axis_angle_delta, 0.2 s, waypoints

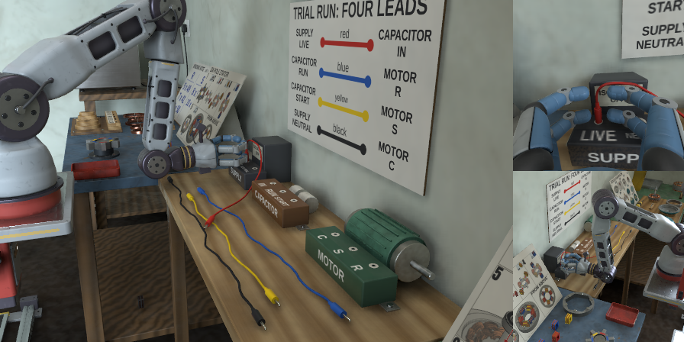R 839 188 88, 100 6 6, 7 -100 -4, 22, tips 19 -19 131, 18 19 131, -18 19 130, -18 -19 131. Base. Camera 446 -1009 404, 32 90 -29, 94 -34 0

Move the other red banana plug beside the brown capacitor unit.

position: -2.9 -0.7 2.6; rotation: 0.72 0.27 -0.64 7.3; gripper: 2.2; thumb: 0.0 0.0 0.0; index: 0.0 0.0 0.0; middle: 0.0 0.0 0.0; ring: 0.0 0.0 0.0
base: 0.0 0.0 0.0
